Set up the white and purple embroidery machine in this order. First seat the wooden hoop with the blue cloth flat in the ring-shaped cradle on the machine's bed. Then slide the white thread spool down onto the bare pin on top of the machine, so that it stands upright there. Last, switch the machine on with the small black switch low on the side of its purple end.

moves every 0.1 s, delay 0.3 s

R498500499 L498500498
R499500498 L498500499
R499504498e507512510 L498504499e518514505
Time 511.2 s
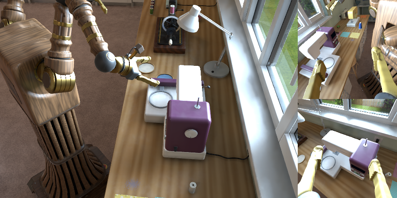C545 R505669459574554541528530409100e423604487 L433667570532539414408491462100e343618598

R499509498e507518510 L498510499e518519504
R498516498e507525510 L499516499e518526504
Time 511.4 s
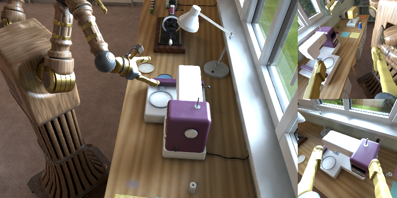C545 R505670459574554541528531409100e423604487 L433667570532539414408491462100e343618598

R498521497e508530510 L499522499e518531504
R499527497e510533510 L499527499e518535505
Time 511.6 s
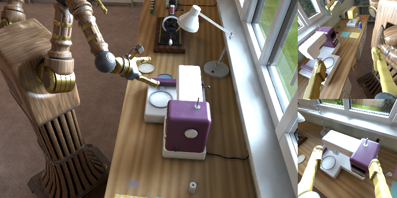C545 R505671459574554541528530409100e423604487 L433668570532539414408491462100e343618598

R499531498e511535509 L498532499e518538506
R499532498e511535509 L498532499e518538506
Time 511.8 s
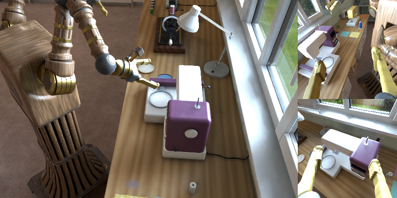C545 R505673459574554541528530409100e423607487 L433671570532539414408491462100e343620598

R499530498e509535510 L498530499e517537505
R498528498e508535510 L498528499e517537505
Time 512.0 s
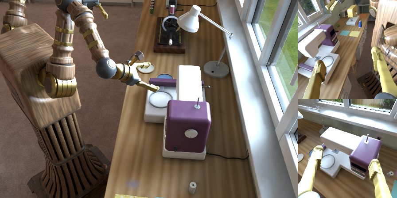C545 R505678459574554541528530409100e423611487 L433675570532539414408491462100e343625598

R498526498e507535510 L498526498e517536504
R499526498e507534510 L499526499e517536504
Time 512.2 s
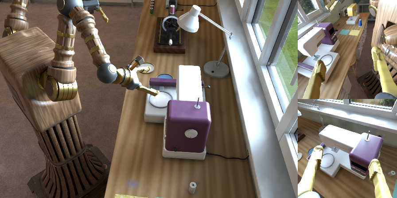C545 R505684459574554541528530409100e424615487 L433681570532539414408491462100e343629599

R499525498e507534510 L499525499e517535504
R499524497e507534510 L499525499e517535504
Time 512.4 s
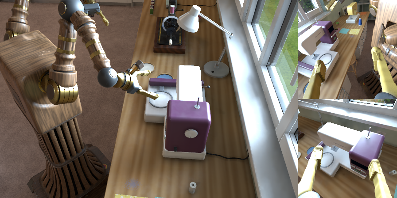C545 R505688459574554541528530409100e424620487 L433686570532539414408491462100e343634599

R499525497e507534510 L498526498e516535504
R499525498e506534510 L498526499e516535504
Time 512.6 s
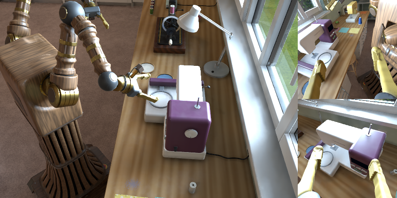C545 R505693459574554541528530409100e424624487 L433690570532539414408491462100e343638599

R499527498e507534510 L498526499e516535504
R499526498e506534510 L499525499e516535504
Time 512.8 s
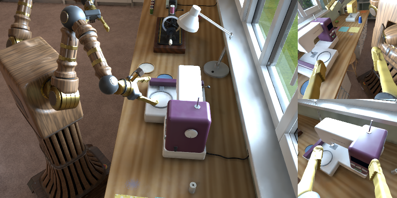C545 R505697459574554541528530409100e424629487 L433694570532539414408491462100e343643599

R498526498e506534510 L499526499e516535504
R498526498e506534510 L499526499e516535504
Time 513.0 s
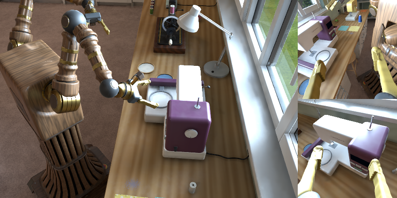C545 R505701459574554541528530409100e424633487 L433699570532539414408491462100e343647599

R498525498e506534510 L498526499e516535504
R499526498e507534509 L498527499e516535504
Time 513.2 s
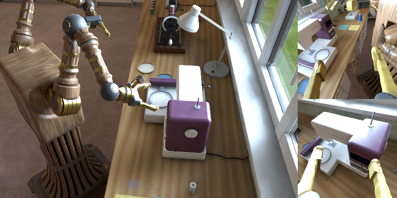C545 R505706459574554541528530409100e424638487 L433703570532539414408491462100e343652599

R499526498e507534509 L498527499e516535504
R499527498e507534509 L499527499e516535504
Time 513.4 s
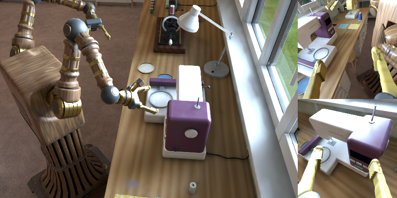C545 R505710459574554541528530409100e424642487 L433707570532539414408491462100e343656599

R499526498e507534509 L499526499e515535504
R499525498e506534509 L499525499e515535504
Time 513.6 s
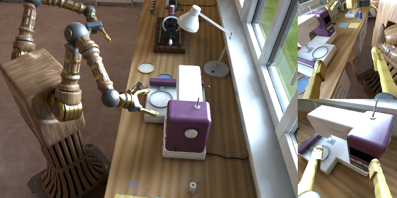C545 R505714459574554541528530409100e424646487 L433712570532539414408491462100e343660599

R499522498e504533509 L498522499e514534503
R499517498e502531510 L498518499e514531502
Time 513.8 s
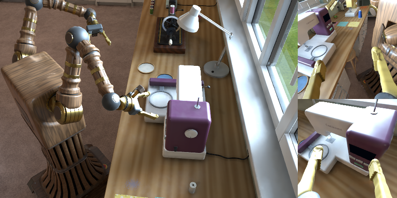C545 R505719459574554541528530409100e424651487 L433716570532539414408491462100e344665599

R499511498e503523510 L498511499e514523502
Le515516503
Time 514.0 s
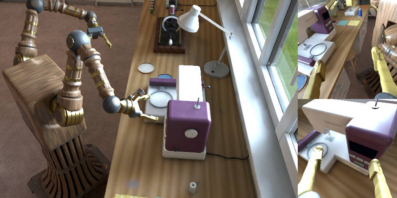C545 R505722459574554541528530409100e424655487 L433719570532539414408491462100e344669599

hold
hold
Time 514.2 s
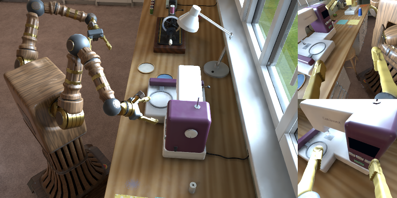C545 R505726459574554541528530409100e424660487 L433723570532539414408491462100e343673599

hold
R497512509502495501497
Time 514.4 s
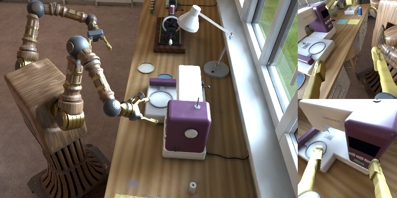C545 R505727459574554541528530409100e423662488 L433724570532539414408491462100e343675598

R496524520504491502492
R495538533506485503500
R494544542508482504494
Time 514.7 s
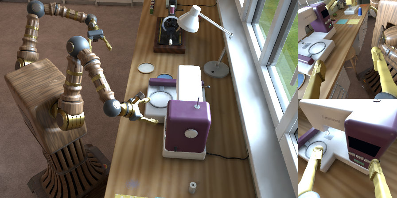C545 R505727459574554541528530409100e423662488 L433724570532539414408491462100e343675598

R493541552508479504500
R493534560508479503495
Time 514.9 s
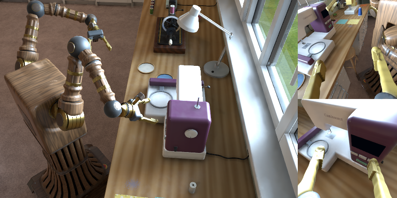C545 R505730461572554545532532411092e425662487 L433724570532539414408491462100e343675598

R494523567508479503500
R494514571508480502495
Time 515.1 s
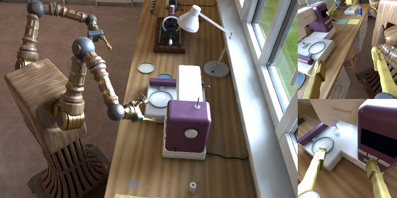C545 R505735466568554551537535414089e430663486 L433724570532539414408491462100e343675598

R495507573507482502500e503513520
R496502573506483501495e499507514
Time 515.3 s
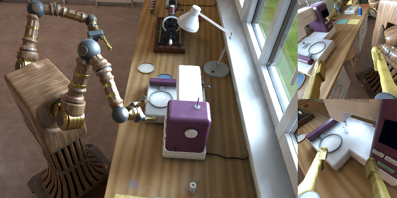C545 R504743477558552563548541422081e435665486 L433724570532539414408491462100e343675598

R497499574505485501500e499502505
R498496574504486500494e500503505
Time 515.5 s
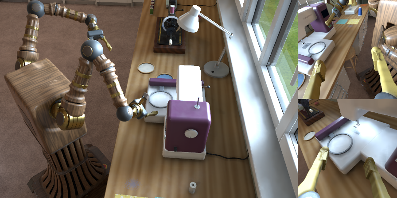C545 R503746489550550571555545430076e437667488 L433724570532539414408491462100e343675598

R499494574503488499500e501502504
R500493573501490498495e502505506
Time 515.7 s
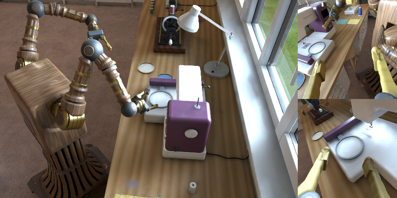C545 R503747501542548577561547437071e436667490 L433724570532539414408491462100e343675598

R502492573499492497500e504505505
R503492573498494497494e507507507
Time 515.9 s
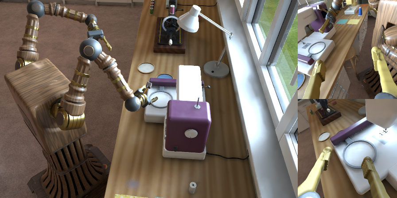C545 R503747513536546581566549443065e435667490 L433724570532539414408491462100e343675598

R505491573496497496500e510507506
R507491572495499495493e512509507
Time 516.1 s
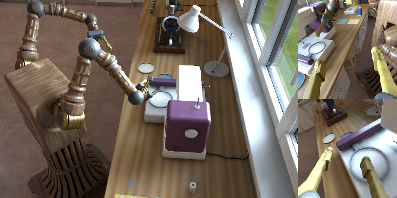C545 R504747525531545584570549448060e434666490 L433724570532539414408491462100e343675598

R509496571492503494500e514514513
R511503569489506494493e518519518
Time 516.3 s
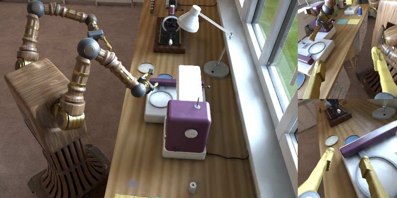C545 R504746534528546584572548450057e433666490 L433724570532539414408491462100e343675598

R512514566486509493500e522525524 L499499499
R511523560484510493494e526531528
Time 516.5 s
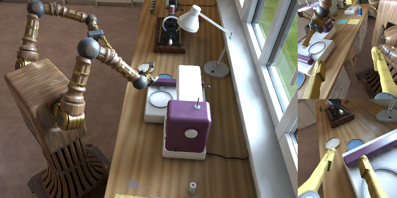C545 R506745548528548583574544450047e433666490 L433724570532539414408491462100e343675598

R508527547485511493500e526533528
R504529534486510495500e534532518
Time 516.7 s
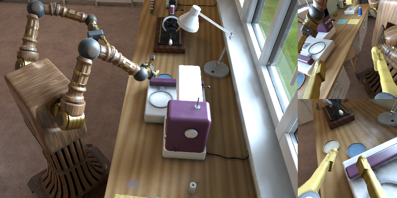C545 R507745557530550581575541447044e434667492 L433724570532539414408491462100e343675598

R504524526488509495500e557533497
R507521526490510494495e565540494
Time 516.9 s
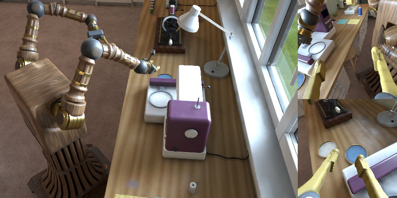C545 R510749570536557573573532439034e436670495 L433724570532539414408491462100e343675598

R510526528488512493500e557553509
R509535531486515492495e540568530
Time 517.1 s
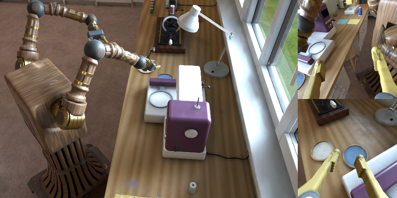C545 R511754577542563566570524433034e438674499 L433724570532539414408491462100e343675598

R506544532484516494500e523580546
R502545529484515495500e511586550
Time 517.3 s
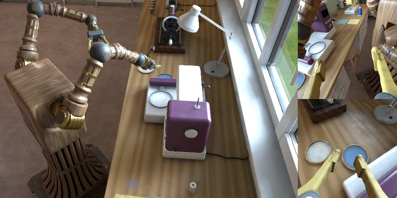C545 R513758582546565560567518428029e446677498 L433724570532539414408491462100e343675598

R499539523486512496500e503583544
R497528515490508497500e499570534
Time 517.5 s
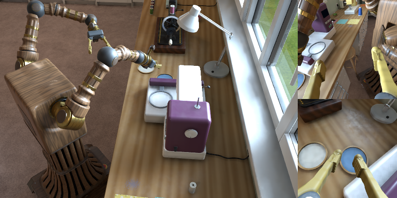C545 R515762587554567551562509422024e452684500 L433724570532539414408491462100e343675598

R496516507
R496507501498502499503
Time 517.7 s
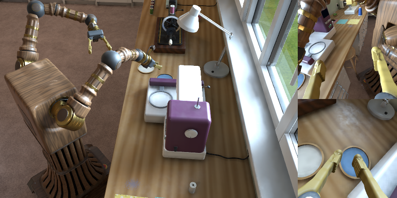C545 R517770593560570539555500416024e453695507 L433724570532539414408491462100e343675598

hold
hold
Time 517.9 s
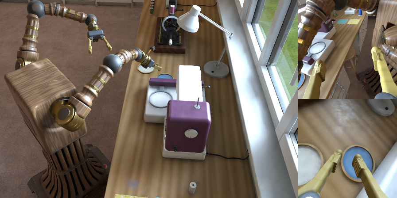C545 R517774596562571532551494414024e453704513 L433724570532539414408491462100e343675598

R496499498500500500495
hold
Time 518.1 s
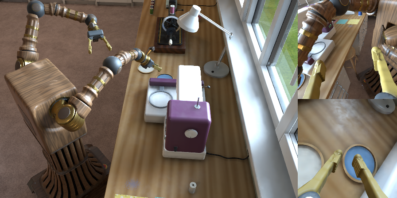C545 R517777597564572528549491413024e452707515 L433724570532539414408491462100e343675598

hold
hold
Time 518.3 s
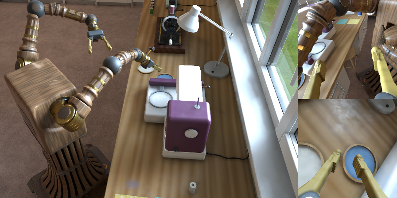C545 R517777597564572528548491413027e452707515 L433724570532539414408491462100e343675598

hold
hold
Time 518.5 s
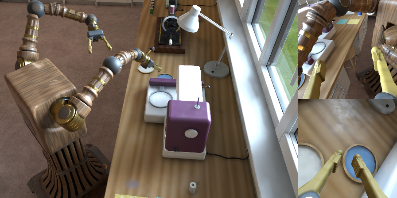C545 R517777598564572528548491413022e452708515 L433724570532539414408491462100e343675598

hold
R496498496
hold
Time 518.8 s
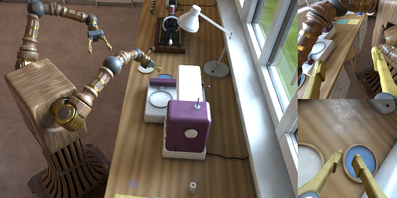C545 R517777598564572528548491413022e452708515 L433724570532539414408491462100e343675598

hold
hold
R503507500
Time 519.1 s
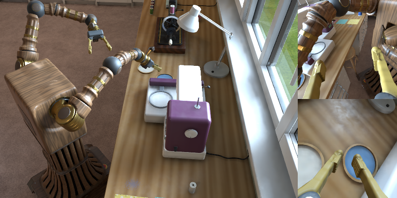C545 R517777598564572528548491413022e452708515 L433724570532539414408491462100e343675598

R508516502501499499500
R510523502
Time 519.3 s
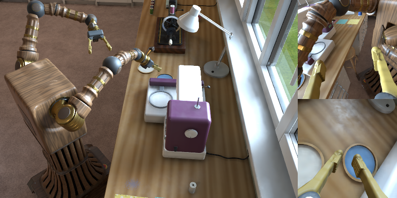C545 R517777597564572528548491413022e452707515 L433724570532539414408491462100e343675598

R509523501501499499503
R505519500501500500503
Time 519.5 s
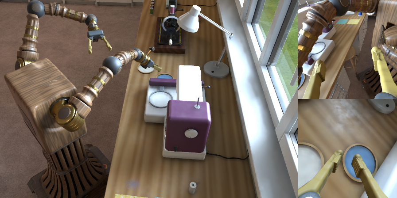C545 R517777597564572528548491413022e452708515 L433724570532539414408491462100e343675598

R501516498501500500503
R498514497501500500495
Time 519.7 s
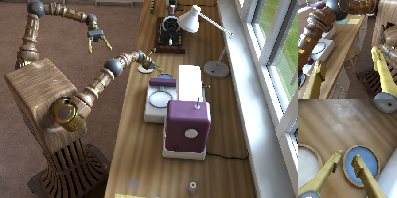C545 R520782599564572528548491413022e453713516 L433724570532539414408491462100e343675598

R496512495
R495507495
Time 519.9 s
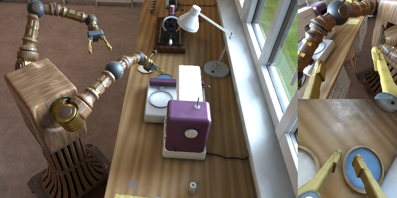C545 R521785599564572528548491413025e454718517 L433724570532539414408491462100e343675598

hold
hold
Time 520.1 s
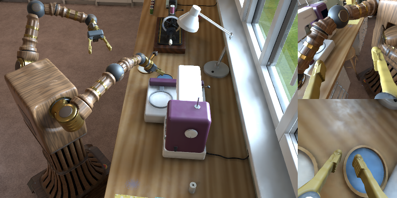C545 R522788600564572528548492413023e454721517 L433724570532539414408491462100e343675598

R494500495500499499489
hold
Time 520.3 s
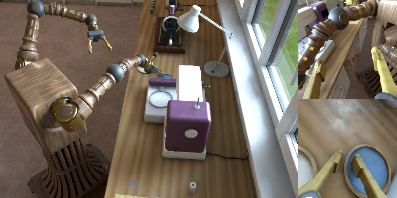C545 R522790600564572529548492413020e454722518 L433724570532539414408491462100e343675598

hold
R495499495500500500500
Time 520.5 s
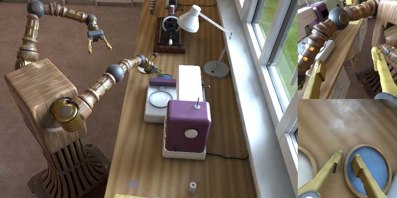C545 R522790600564571529548492413020e454722518 L433724570532539414408491462100e343675598

hold
R495499495500500500492
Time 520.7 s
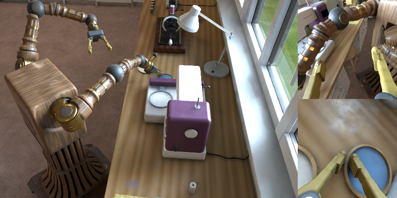C545 R522790600564571529549492413008e454722518 L433724570532539414408491462100e343675598

hold
hold
